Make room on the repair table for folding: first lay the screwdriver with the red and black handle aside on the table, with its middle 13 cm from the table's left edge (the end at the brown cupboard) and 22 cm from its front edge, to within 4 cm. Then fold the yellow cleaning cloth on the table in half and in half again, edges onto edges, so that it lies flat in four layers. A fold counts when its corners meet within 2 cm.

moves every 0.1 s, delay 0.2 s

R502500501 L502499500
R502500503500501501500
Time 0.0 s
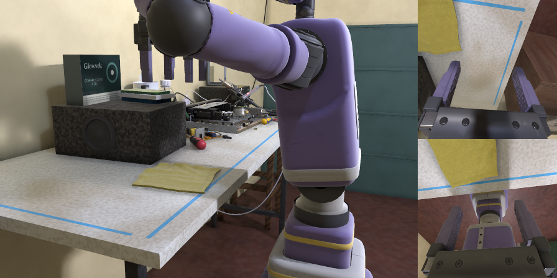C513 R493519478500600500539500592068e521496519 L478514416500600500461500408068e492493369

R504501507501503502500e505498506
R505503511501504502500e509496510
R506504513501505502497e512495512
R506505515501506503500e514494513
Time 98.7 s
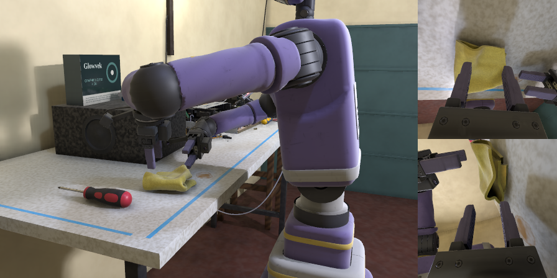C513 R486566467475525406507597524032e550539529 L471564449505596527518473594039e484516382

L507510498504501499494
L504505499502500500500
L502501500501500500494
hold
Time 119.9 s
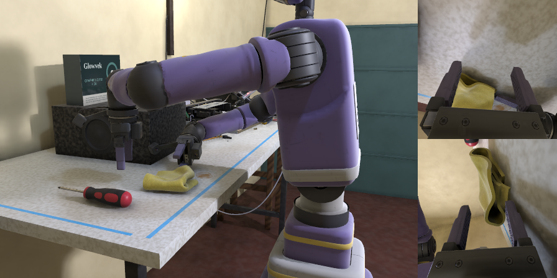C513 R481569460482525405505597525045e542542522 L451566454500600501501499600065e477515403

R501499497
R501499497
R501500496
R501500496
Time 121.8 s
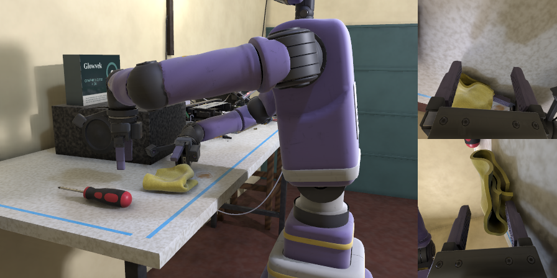C513 R481569455482525405505597525045e540543520 L451566454500600501501499600065e477515403

R501499499500500500495
hold
hold
hold
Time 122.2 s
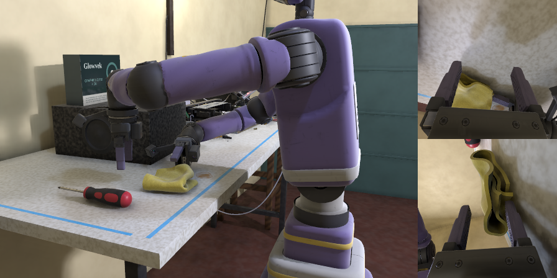C513 R480569455482525405506597525040e540543520 L451566454500600501501499600065e477515403

R501499500500500501496
hold
R502499500
R502499500500500500496
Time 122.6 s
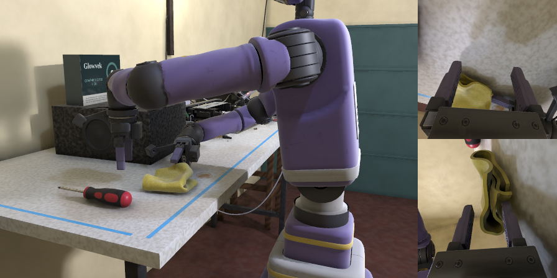C513 R480569455482525405505597525036e540543520 L451566454500600501501499600065e477515403

hold
R501499500500500500496
hold
hold
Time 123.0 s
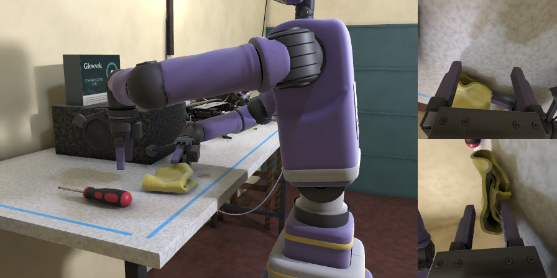C513 R481569455482525405505597525028e540543520 L451566454500600501501499600065e477515403

R501499499500500500496
hold
R502499500500500500496
hold
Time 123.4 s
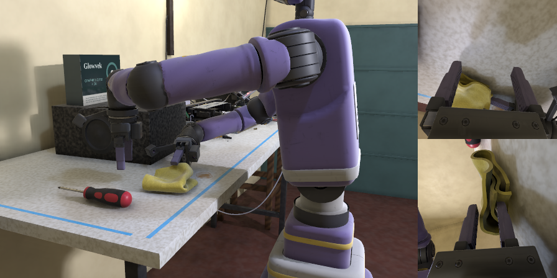C513 R480569455482525405505597525024e540543520 L451566454500600501501499600065e477515403

hold
R501499500500500500496
hold
hold
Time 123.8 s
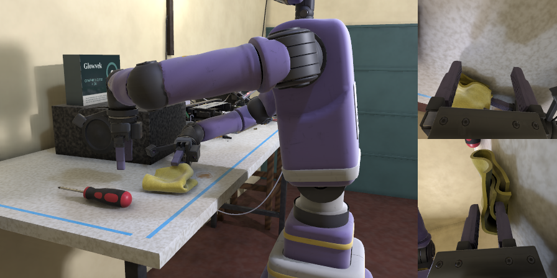C513 R481569455482525405505597525016e540543520 L451566454500600501501499600065e477515403

hold
R501499499500500500496
hold
R501499500500500500497
hold
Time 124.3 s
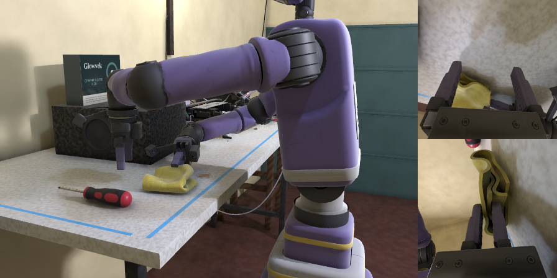C513 R480569455482525405505597524012e540543520 L451566454500600501501499600065e477515403

hold
R502499500500500500497
hold
hold
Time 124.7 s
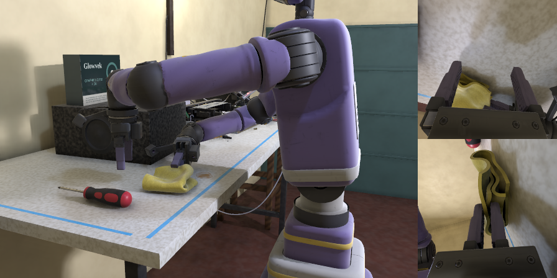C513 R480569455482525405505597524005e540543520 L451566454500600501501499600065e477515403

hold
R501499499500500500497
hold
hold
R501499500500500501505
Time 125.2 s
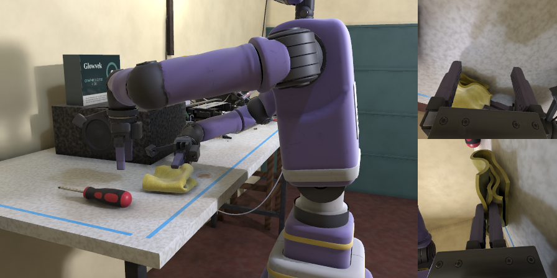C513 R480569455482525405506597524004e540543520 L451566454500600501501499600065e477515403

hold
hold
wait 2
R502498499501500499500
R502497499502500499500
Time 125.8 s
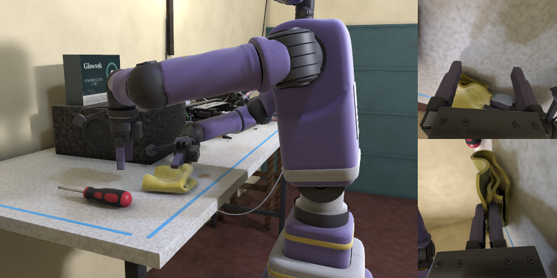C513 R480569455482525405505597524005e540543520 L451566454500600501501499600065e477515403

R501496499503501500500
R501495499503501500500
R501496499503501499500
R501496498503500499500
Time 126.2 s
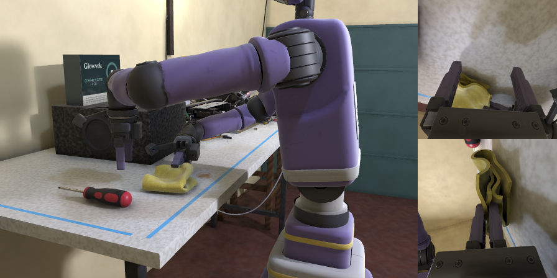C513 R480568455481528406506596528005e540541521 L451566454500600501501499600065e477515403

R500494497503500500500
R500494497504501499500
R501494497505501499500
R500493497506501499500
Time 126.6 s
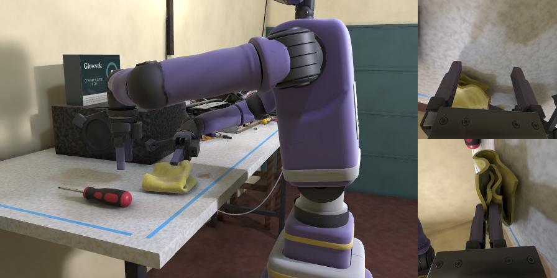C513 R480567454481533408507594532005e538539523 L451566454500600501501499600065e477515403

R500493497506502498500
R500492496507502498500
R499491495508501499500
R499490494508501499500
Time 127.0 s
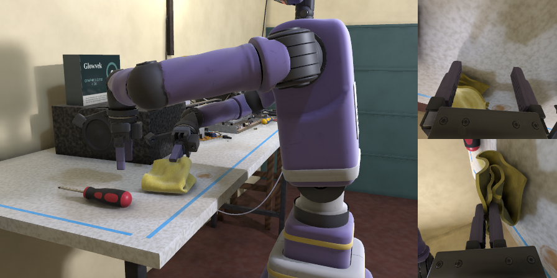C513 R480564452479541411511591540005e536533525 L451566454500600501501499600065e477515403

R499489494507502498500e486480500
R498489494508502498500
R498489493508502498500
R499490491508502497500
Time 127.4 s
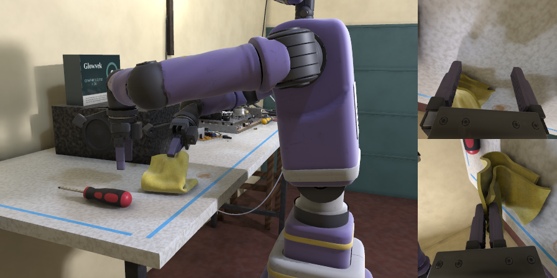C513 R479560450478552417514586550005e530525525 L451566454500600501501499600065e477515403

R499490491509502497500
R499490491509502498500
R499491491508502498500
R498492491507502498500
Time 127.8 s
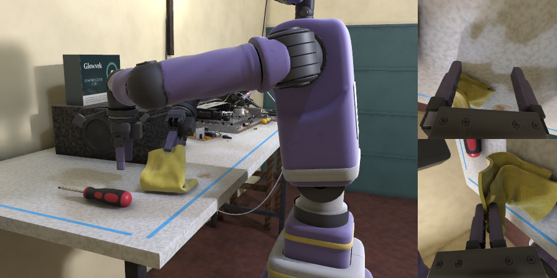C513 R477556446478563425519578560005e524516523 L451566454500600501501499600065e477515403

R498492492507502498500
R499493492506502498500
R499494492506501498500
R499495493506501498500
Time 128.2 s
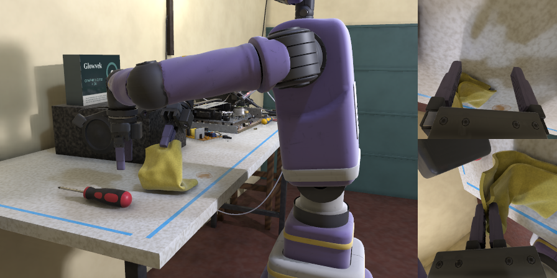C513 R476552443478571433523570568005e519509518 L451566454500600501501499600065e477515403

R500496493505501499500
R500496494504501499500
R500496495504501499500
R500497496503501499500
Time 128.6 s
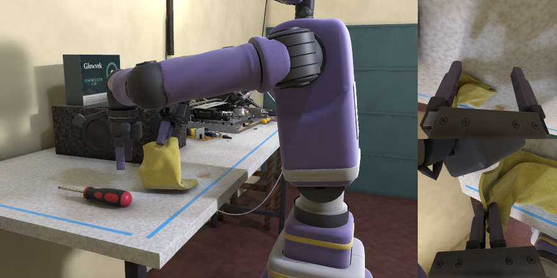C513 R475551439479577440526564573005e516505513 L451566454500600501501499600065e477515403

R500498496503500499500
R500497497503500499500
R500497497502501499500
R500498498502501499500
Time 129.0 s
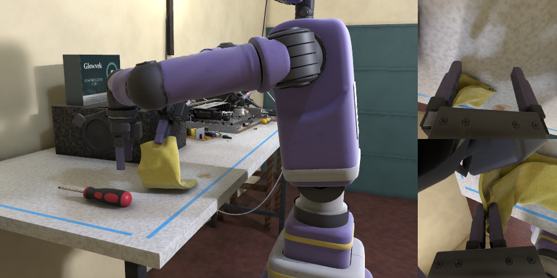C513 R474550437480580444527559576005e514503510 L451566454500600501501499600065e477515403

R501499499
hold
hold
hold
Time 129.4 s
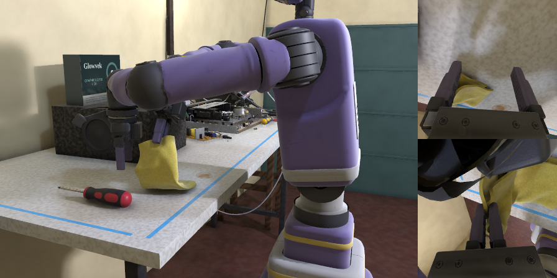C513 R473549436481582446529557577005e513503508 L451566454500600501501499600065e477515403

hold
R502497500501500500500
R502495501
R502494502502500500500
R502494502502500499500e499494497
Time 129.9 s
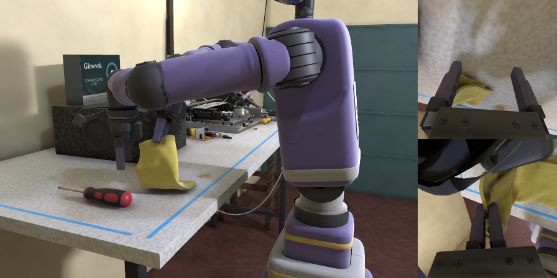C513 R473548436481582447529557577005e513502508 L451566454500600501501499600065e477515403

R503492502502500499500
R504490503503500499500
R504488504504500499500
R504487503504499499500
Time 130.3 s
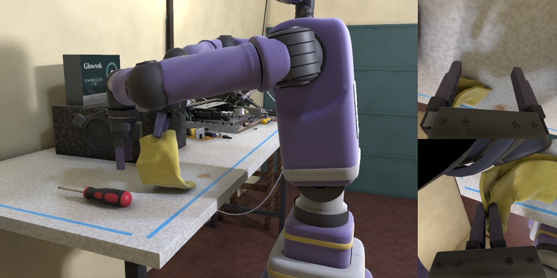C513 R474545437482585450529553579005e513498508 L451566454500600501501499600065e478515403

R504486504504499499500
R504485505504500499500
R504485505504500499500
R504486505504500498500
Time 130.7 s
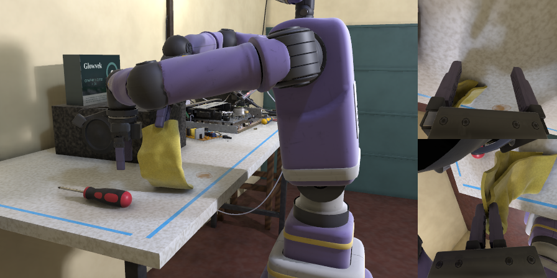C513 R475539439483588455530548582005e514494507 L451566454500600501501499600065e478515403

R504487505504499498500
R505488505504499499500
R505489505504500499500
R505491504503500499500
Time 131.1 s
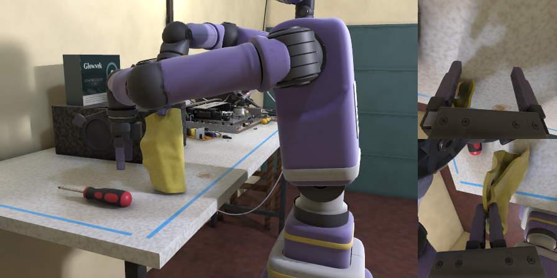C513 R476534441486591460530542585005e514490507 L451566454500600501501499600065e478515403

R503492504502499499500
R503493503502499499500
R503495502
R503496502502500500500
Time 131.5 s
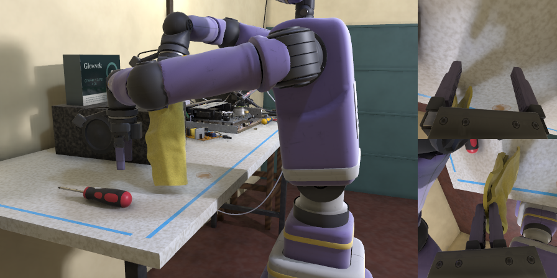C513 R477530443488592463530539587005e515487506 L451566454500600501501499600065e478515403

R502497502
R502498501
hold
hold
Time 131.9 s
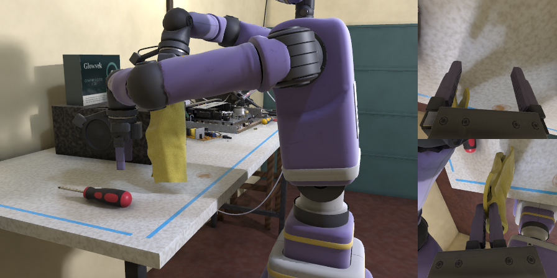C513 R477529443488593465530537588005e515487506 L451566454500600501501499600065e478515403

hold
hold
hold
R502500501
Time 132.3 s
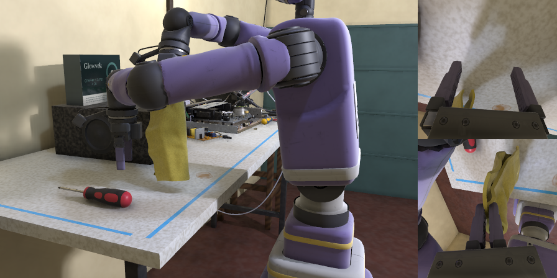C513 R477529443488593465530537588005e515487506 L451566454500600501501499600065e478515403

hold
hold
hold
hold
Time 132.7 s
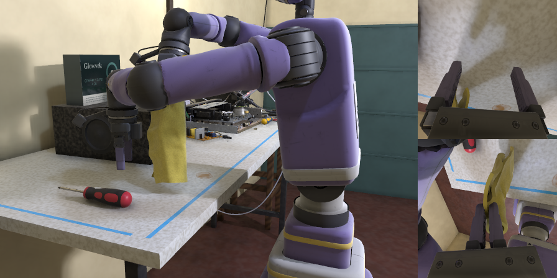C513 R478529443488593465530537588005e515487506 L451566454500600501501499600065e478515403

hold
hold
hold
hold
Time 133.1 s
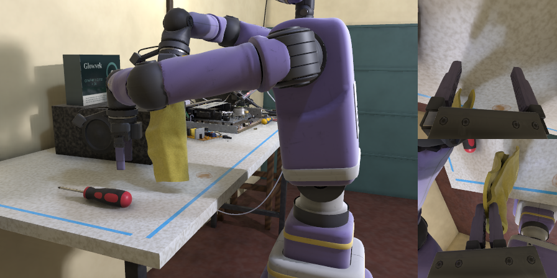C513 R478529443488593465530537588005e515487506 L451566454500600501501499600065e478515403

hold
hold
hold
hold
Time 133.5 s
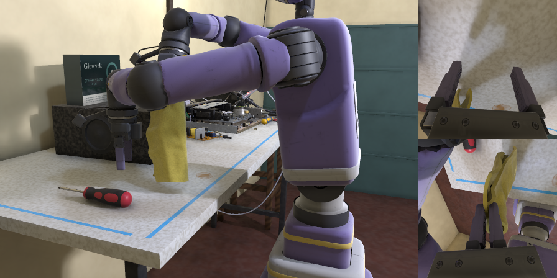C513 R478529443488593465530537588005e515487506 L451566454500600501501499600065e478515403

hold
hold
hold
hold
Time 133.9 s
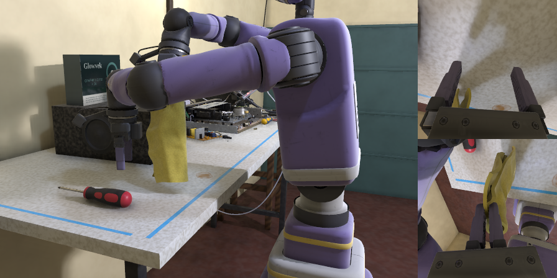C513 R478529443488593465530537588005e515487506 L451566454500600501501499600065e478515403

hold
hold
hold
hold
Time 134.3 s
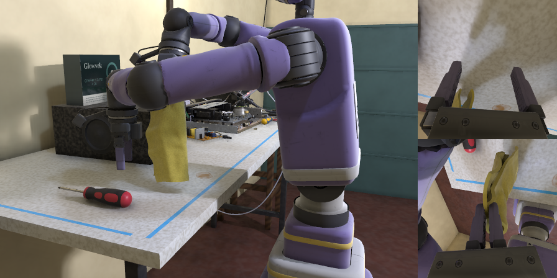C513 R478529443488593465530537588005e515487506 L451566454500600501501499600065e478515403

hold
hold
hold
hold
